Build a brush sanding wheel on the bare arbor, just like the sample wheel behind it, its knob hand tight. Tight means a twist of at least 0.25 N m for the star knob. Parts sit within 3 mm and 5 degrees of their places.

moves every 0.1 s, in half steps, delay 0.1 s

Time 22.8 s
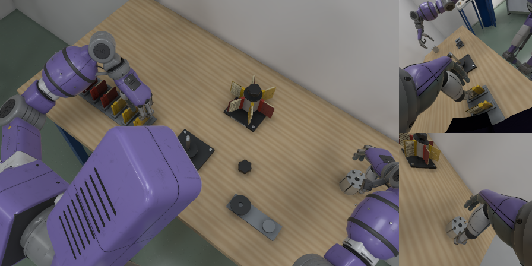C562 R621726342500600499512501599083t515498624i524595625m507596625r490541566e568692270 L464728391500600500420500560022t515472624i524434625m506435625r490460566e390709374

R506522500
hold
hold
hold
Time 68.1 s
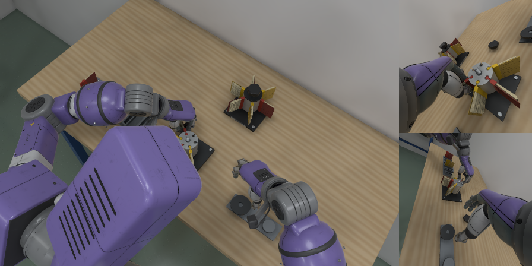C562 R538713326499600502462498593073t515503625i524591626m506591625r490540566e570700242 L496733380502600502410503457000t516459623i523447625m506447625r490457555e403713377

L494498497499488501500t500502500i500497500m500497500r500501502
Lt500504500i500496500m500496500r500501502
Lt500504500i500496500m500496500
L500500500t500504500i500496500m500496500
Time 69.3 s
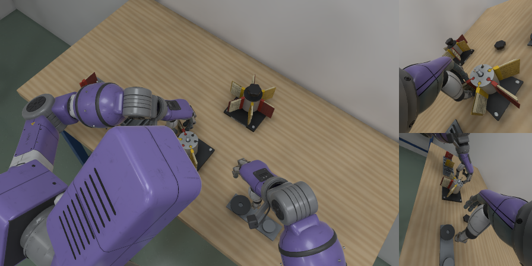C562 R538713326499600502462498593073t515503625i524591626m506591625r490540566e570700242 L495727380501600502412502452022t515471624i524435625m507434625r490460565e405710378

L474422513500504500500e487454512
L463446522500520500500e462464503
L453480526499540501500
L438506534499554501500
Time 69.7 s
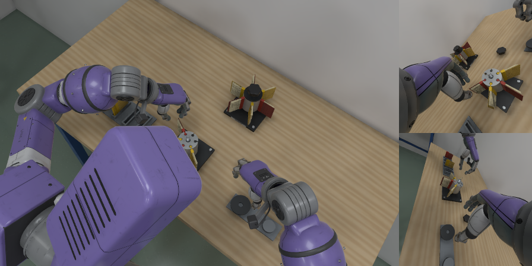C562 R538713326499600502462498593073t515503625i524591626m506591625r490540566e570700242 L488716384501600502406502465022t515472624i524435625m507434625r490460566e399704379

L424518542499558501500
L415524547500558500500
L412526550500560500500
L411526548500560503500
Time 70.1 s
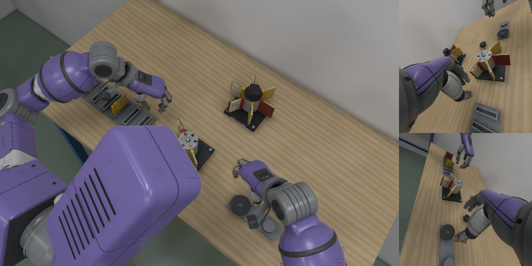C562 R538713326499600502462498593073t515503625i524591626m506591625r490540566e570700242 L472720393501600501400501506022t515472624i524435625m507434625r490460566e384702374

L411524548500562503500
L412522547500560503500
L415524544500558503500
L431528535500548503500
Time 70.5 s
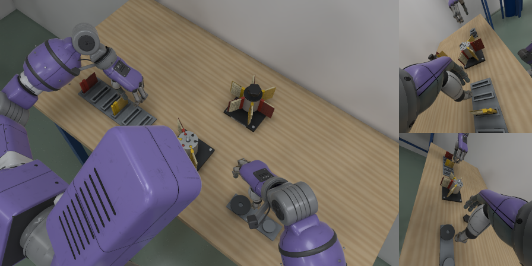C562 R538713326499600502462498593073t515503625i524591626m506591625r490540566e570700242 L454725403501600500412501547022t515472624i524435625m507434625r490460566e381702373

L450534525500536503500
L474550513500520503500
L491562505
L501558501
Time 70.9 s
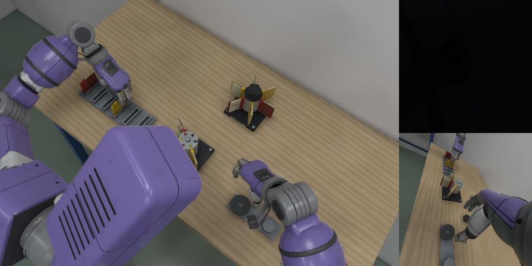C562 R538713326499600502462498593073t515503625i524591626m506591625r490540566e570700242 L447735406501600500421501561022t515472624i524435625m507434625r490460566e382705372

L501540501
L500522500
hold
hold
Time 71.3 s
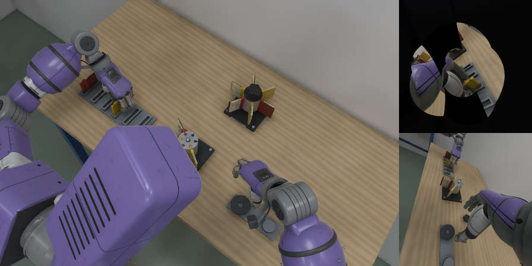C562 R538713326499600502462498593073t515503625i524591626m506591625r490540566e570700242 L447740406500600500421500561022t515472624i524435625m507434625r490460566e382706372

hold
L500502500501500501500t500495500i500504500m500505500
L499502499
Lt500495500i500505500m500506500
Lt500496500i500505500m500506500
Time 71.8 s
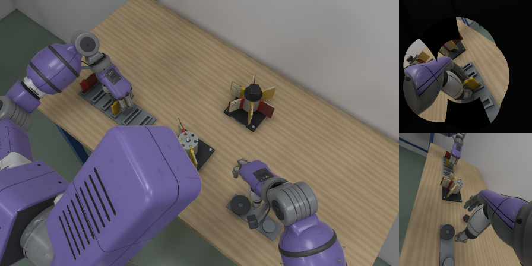C562 R538713326499600502462498593073t515503625i524591626m506591625r490540566e570700242 L447741406499600500421499561013t515467624i524439625m507439626r490460566e382706372

Lt500496500i500505500m500506500
Lt500496500i500505500m500506500
L500498500t500495500i500505500m500506500
L500492500t500500499i500506500m500501500
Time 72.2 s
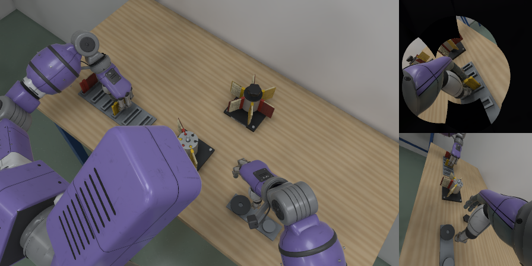C562 R538713326499600502462498593073t515503625i524591626m506591625r490540566e570700242 L447740406500600500421499561004t515464625i524444626m507446626r490460566e382706372

L500478500t500495498i499502499m499503498
L500460500t501489496i499503498m499505497r500500498
L500436500t502484495i499504498m499506497r500500497
L509422497i499505498r500500497e512474513
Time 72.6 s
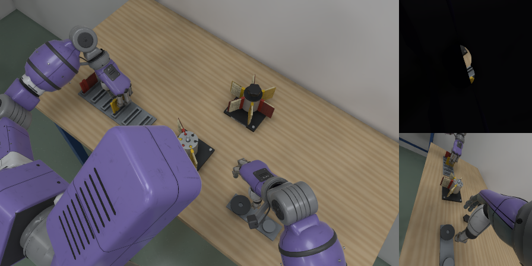C562 R538713326499600502462498593073t515503625i524591626m506591625r490540566e570700242 L447733406500600500421499561003t515463624i524445626m506446626r490460564e382704373

L532426484503500497500m500506497r500500497
L559444469506500495500t501487496i498506497r500500497
L580464457509500492500
L589478452509502489500r500499497
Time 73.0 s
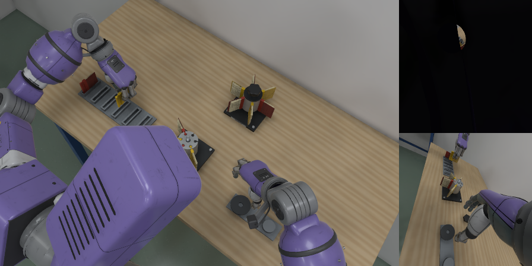C562 R538713326499600502462498593073t515503625i524591626m506591625r490540566e570700242 L457720401503600505421499561002t515463624i523444625m507446626r490460560e387702375

L593484447509502489500
L595486449509502489500
L596486450509500489500r500499498
L598484452510500488500e558504514
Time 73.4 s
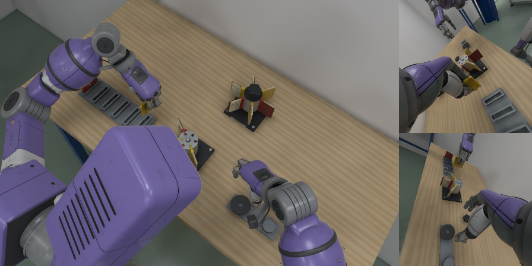C562 R538713326499600502462498593073t515503625i524591626m506591625r490540566e570700242 L477717390510599511421501562002t515463624i523444625m507446626r490458558e397705378

L595484449512502489500
L595482446512502489500r500499499
L591484447509502489500
L586486451507502490500
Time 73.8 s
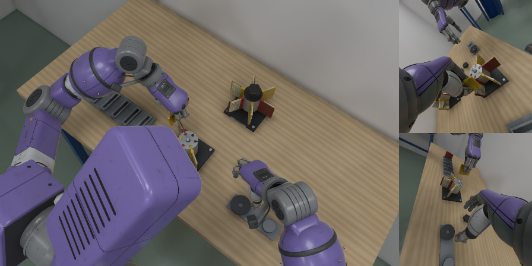C562 R538713326499600502462498593073t515503625i524591626m506591625r490540566e570700242 L497714380517597518422502563002t515463624i523444625m507446626r490457556e411706380

L565496466506500492500
L543506479504500493500
L519508491
hold
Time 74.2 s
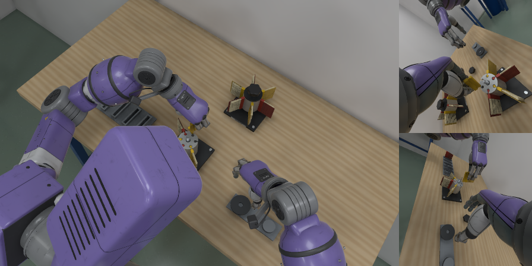C562 R538713326499600502462498593073t515503625i524591626m506591625r490540566e570700242 L507714375521595521423503563002t515463624i523444625m507446626r490457556e419707380

hold
L497504500503504497500
L499508501506508497500
L499510501506512497500
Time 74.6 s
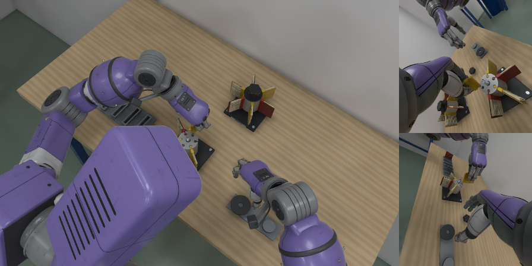C562 R538713326499600502462498593073t515503625i524591626m506591625r490540566e570700242 L507714375523595523424503565002t515463624i523444625m507446626r490457556e418707380

L500510500504510496500
L500510500503506497500
L499510499
L499508499
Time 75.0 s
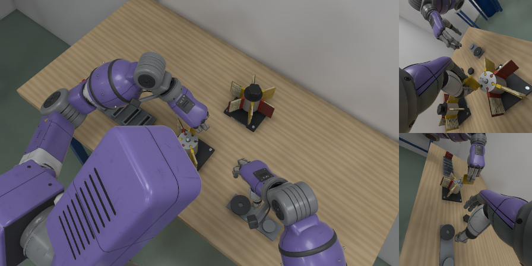C562 R538713326499600502462498593073t515503625i524591626m506591625r490540566e570700242 L507716375526594523428503569002t515463624i523444625m507446626r490457556e417709380

L499508499t500488495m499507496
L499506499
L499506499
hold
